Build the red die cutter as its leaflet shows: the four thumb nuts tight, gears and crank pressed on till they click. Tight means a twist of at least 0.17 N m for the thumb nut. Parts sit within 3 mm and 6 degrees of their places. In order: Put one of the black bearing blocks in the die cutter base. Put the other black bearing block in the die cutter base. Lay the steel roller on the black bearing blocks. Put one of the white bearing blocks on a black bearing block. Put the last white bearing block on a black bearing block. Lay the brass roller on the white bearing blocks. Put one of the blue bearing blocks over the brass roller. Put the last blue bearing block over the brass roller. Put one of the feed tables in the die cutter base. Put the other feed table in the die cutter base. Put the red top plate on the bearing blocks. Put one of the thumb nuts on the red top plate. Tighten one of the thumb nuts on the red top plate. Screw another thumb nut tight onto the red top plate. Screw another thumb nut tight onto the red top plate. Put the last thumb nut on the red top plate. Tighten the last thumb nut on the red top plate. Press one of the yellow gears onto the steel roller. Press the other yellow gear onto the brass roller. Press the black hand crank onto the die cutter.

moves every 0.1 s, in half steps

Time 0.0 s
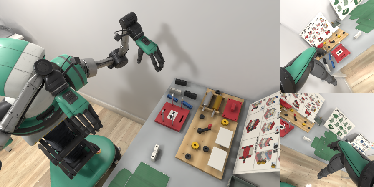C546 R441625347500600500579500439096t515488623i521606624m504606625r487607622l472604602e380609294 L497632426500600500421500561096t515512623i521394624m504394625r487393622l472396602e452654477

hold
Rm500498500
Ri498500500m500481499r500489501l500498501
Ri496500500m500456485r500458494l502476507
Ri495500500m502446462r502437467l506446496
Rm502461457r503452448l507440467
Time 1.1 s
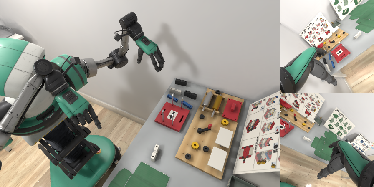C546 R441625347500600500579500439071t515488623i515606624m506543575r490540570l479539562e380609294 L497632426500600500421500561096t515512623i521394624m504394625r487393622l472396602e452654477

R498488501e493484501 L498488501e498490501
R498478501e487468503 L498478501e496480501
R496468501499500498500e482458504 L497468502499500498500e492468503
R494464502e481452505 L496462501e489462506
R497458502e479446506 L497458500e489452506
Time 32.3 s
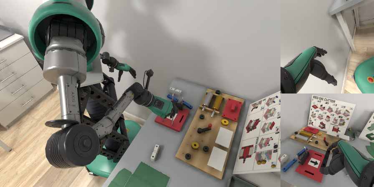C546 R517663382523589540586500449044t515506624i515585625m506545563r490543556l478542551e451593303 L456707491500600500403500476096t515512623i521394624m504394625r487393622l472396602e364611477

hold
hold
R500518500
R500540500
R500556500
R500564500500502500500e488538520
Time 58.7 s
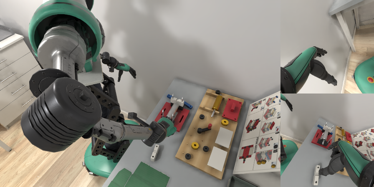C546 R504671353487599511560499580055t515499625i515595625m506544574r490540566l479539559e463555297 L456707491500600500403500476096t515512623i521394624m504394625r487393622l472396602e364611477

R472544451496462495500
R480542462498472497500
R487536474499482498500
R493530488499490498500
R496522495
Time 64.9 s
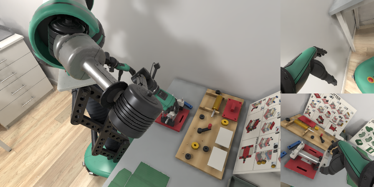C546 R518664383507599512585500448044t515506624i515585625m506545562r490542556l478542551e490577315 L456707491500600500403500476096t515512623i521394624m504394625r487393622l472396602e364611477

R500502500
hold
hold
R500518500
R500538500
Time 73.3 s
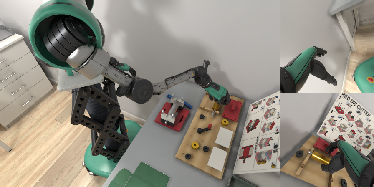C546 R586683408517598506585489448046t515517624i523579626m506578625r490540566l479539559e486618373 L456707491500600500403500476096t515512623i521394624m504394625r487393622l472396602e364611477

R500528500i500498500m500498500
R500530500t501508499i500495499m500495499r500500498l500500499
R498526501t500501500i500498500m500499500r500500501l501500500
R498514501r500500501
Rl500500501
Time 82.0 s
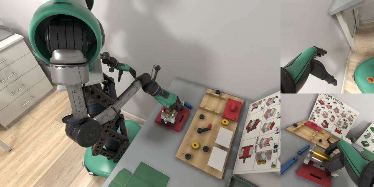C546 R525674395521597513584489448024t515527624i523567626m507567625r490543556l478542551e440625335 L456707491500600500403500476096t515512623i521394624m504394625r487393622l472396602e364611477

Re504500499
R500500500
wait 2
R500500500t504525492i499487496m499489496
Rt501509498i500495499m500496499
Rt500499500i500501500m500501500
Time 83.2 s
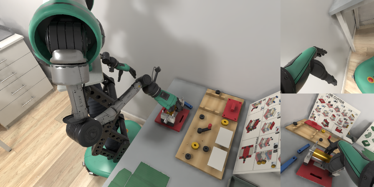C546 R525676395521597513584489448031t515524624i523570626m507570626r490543556l478542551e440625335 L456707491500600500403500476096t515512623i521394624m504394625r487393622l472396602e364611477

Rr500498506l500499504
Rt500498500r500499504l500499503
Rr500499507l501499506
Rr500499505
R500496500r500499503l501499504
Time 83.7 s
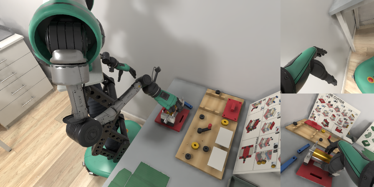C546 R525676395521597513584489448042t514518624i523575626m507575626r490541564l479539558e440625335 L456707491500600500403500476096t515512623i521394624m504394625r487393622l472396602e364611477

R500484500r500500502l500500502
R500470500l500500501
R504462505498494501500
R510458513498482501500
R519458521500466503500e535484473
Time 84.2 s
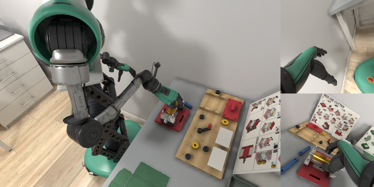C546 R525669396519597513588489453042t514518624i523575626m507575626r490541566l479539560e442624333 L456707491500600500403500476096t515512623i521394624m504394625r487393622l472396602e364611477

R524462527498452504500e547476463
R527468535497438502500e556468458
R527474540495430504500e563462458
R524480540495426504500e569456461
R523486538497424502500
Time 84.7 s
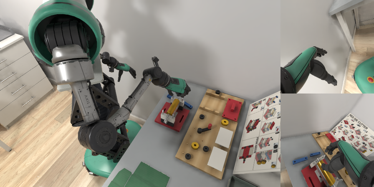C546 R532661406507598517599491509042t514518624i523576626m507575626r490541566l479539560e457616323 L456707491500600500403500476096t515512623i521394624m504394625r487393622l472396602e364611477

R519494536496422501500
R516498536496422501500
R513502536496420501500
R510508533496420498500
R508512532496422498500
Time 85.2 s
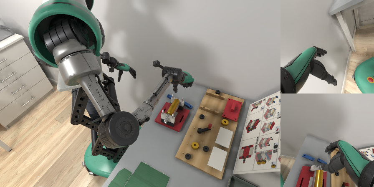C546 R535661415496599511567494574042t514518624i523576626m507575626r490541566l479539560e476605321 L456707491500600500403500476096t515512623i521394624m504394625r487393622l472396602e364611476

R504516530496422498500
R501522530498422497500
R497526528498422494500
R493530526498422494500
R490534523498422494500
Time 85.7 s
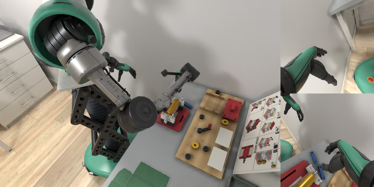C546 R535668423494600503501497600042t514518624i523576626m507575626r490541566l479539560e489605334 L456707491500600500403500476096t515512623i521394624m504394625r487393622l472396602e364611476

R486538521499424496500
R483542521499426496500
R482544516499432493500
R482544512501442494500
R485540507502454496500
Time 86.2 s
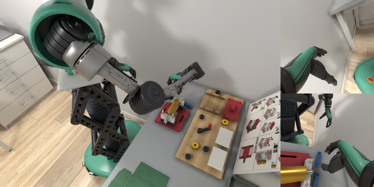C546 R531679427498600500440499580042t514518624i523576626m507575626r490541566l479539560e495607352 L456707491500600500403500476096t515512623i521394624m504394625r487393622l472396602e364611476

R488536504500466497500
R494530502500480497500
R496526501499492498500
R497516500
hold
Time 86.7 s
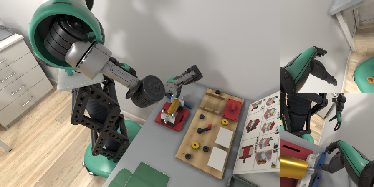C546 R529687428500600500427500568042t514518624i523576626m507575626r490541566l479539560e496609359 L456707491500600500403500476096t515512623i521394624m504394625r487393622l472396602e364611476

hold
hold
Ri501500500
Rt501497501i500504501m499495498
Rt500488501i497514501m498482487
Rt500478500i495524499m499470468
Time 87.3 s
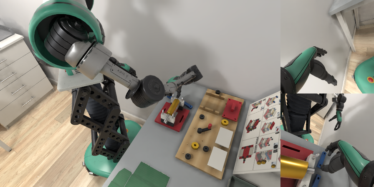C546 R529687428500600500427500568048t515510626i522586627m505561616r490541566l479539560e496609359 L456707491500600500403500476096t515512623i521394624m504394625r487393622l472396602e364611477

Rt500475498i494524497m501477459
Rt501482498i495515497m501489466
Rm501497486
Rt500497499m500499494
Ri499500500m500500497
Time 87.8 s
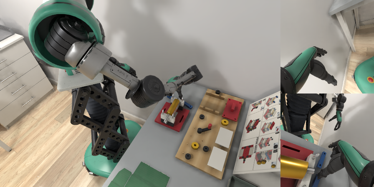C546 R529687428500600500427500568071t515488623i516606624m506543576r490541566l479539560e496609359 L456707491500600500403500476096t515512623i521394624m504394625r487393622l472396602e364611477

R500500500t499506501i499497501
R502508499t500509502i500492502
R500518497502498499500t500508501i500488501
R499524498t500506500i500494500
R500526500i500496500
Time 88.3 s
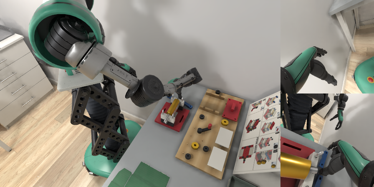C546 R529691428500600501427500568055t515499624i515595625m506543575r490541566l479539560e495610361 L456707491500600500403500476096t515512623i521394624m504394625r487393622l472396602e364611477

R500524500t500502500i500497500
R500518500t500509501i500489501m500500498r500500498l500500499
R500510500t500501500i499500500m500500499r500499500l501500500
Ri500503500l500500501
R500500500i500505499m500500501r500500501l500500501
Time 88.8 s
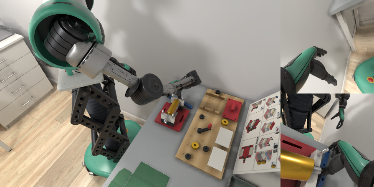C546 R529694428500600501427500568051t515501625i515592626m506543574r490540566l479539560e495610364 L456707491500600500403500476096t515512623i521394624m504394625r487393622l472396602e364611476

hold
Rt500502500i500498500
R500498500498500501500t500505500i500494500
Ri500494500
Rt500505500i500495500
Rt500501500i500498500
Rt500507500i500492500m500500499r500500498l500500499
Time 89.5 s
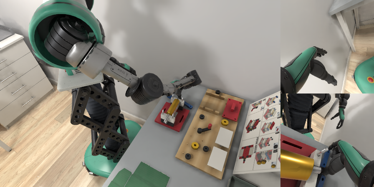C546 R529694428500600500427500568045t515505624i515588625m506543574r490540566l479539560e495610364 L456707491500600500403500476096t515512623i521394624m504394625r487393622l472396602e364611477

R500500500502500499500t501514500i501485500m500500497r500500497l500500497
Rt501519499i502482499r500500497l501500497
R500498500m500500497r500500497l501501497
R500484500t500519499i501482499m500500497r500500497
R500466500500502500500t501519499m500500497r500500497l500500498
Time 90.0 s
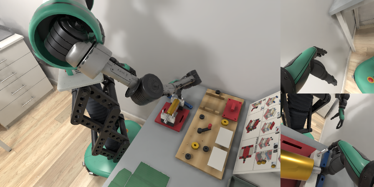C546 R529693428500600501427500568043t515506624i516586625m506543570r490540562l479540556e495610363 L456707491500600500403500476096t515512623i521394624m504394625r487393622l472396602e364611477

R505444496500512500500m500500497r500500497l500500498
R507430492500524500500
R512420486500540500500m500500497r500501497l500501498
R512418480498554501500e491480415
R513424474501562502500m500500497l500501498e486476412
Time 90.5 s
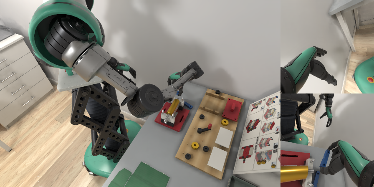C546 R531674425501600500449501586043t515506624i515586625m506543566r491541558l479541553e493607345 L456707491500600500403500476096t515512623i521394624m504394625r487393622l472396602e364611477

R512434473501568502500m500501498r499501499l500501498
R508444471501574502500
R506452469500576500500
R503458465500578500500m500501499r500501499
R499464463501578502500
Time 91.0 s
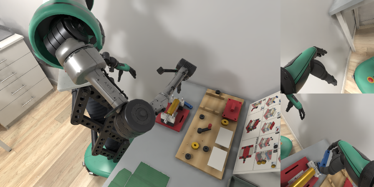C546 R533659417501600500515500599044t515506624i515586625m506545563r490542556l478542551e485600324 L456707491500600500403500476096t515512623i521394624m504394625r487393622l472396602e364611477

R496470462501578502500
R493476462500580500500
R491480459500580500500
R488486456500580500500
R484492454498580501500
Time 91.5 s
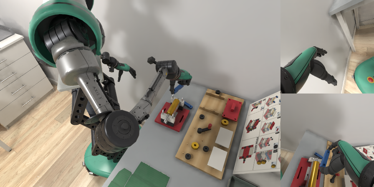C546 R531653406501600500578499563044t515506624i515586625m506545563r490542556l478542551e474597314 L456707491500600500403500476096t515512623i521394624m504394625r487393622l472396602e364611477

R481496454498580501500
R478502453498580501500
R476510450498578501500
R472516448498576501500
R470520450497574502500
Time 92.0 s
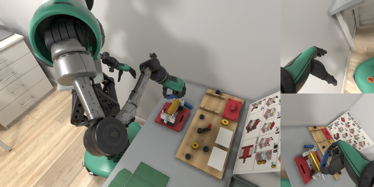C546 R525653393501600501600499495044t515506624i515586625m506545563r490542556l478542551e466604314 L456707491500600500403500476096t515512623i521394624m504394625r487393622l472396602e364611477

R470522455497566502500
R473526463497554502500
R478530472497542502500
R481532479497530502500
R489530489498516501500
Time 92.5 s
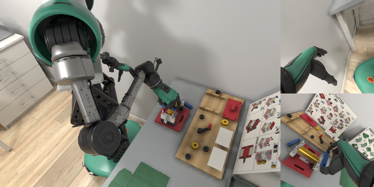C546 R518660384500600500587500451044t515506624i515586625m506545563r490542556l478542551e459611318 L456707491500600500403500476096t515512623i521394624m504394625r487393622l472396602e364611477

R495526497
R499516498
R499506498498500501500
hold
hold
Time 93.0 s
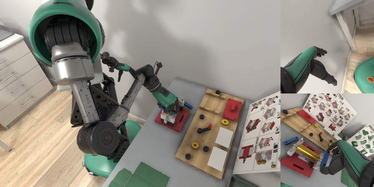C546 R517664383500600499586500449044t515506624i515586625m506545563r490542556l478542551e458612319 L456707491500600500403500476096t515512623i521394624m504394625r487393622l472396602e364611477

R501500502502500499500
R501502502500500497500
R500512500e503498498
R500520500
R502514499
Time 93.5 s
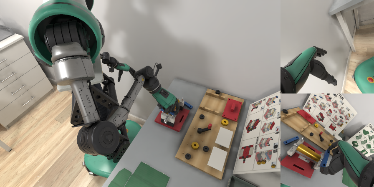C546 R518666383501600499586499449044t515506624i515586625m506545563r490542556l478542551e459612319 L456707491500600500403500476096t515512623i521394624m504394625r487393622l472396602e364611477

hold
hold
R500514500502500499500
R499530498
R499532498502500499500
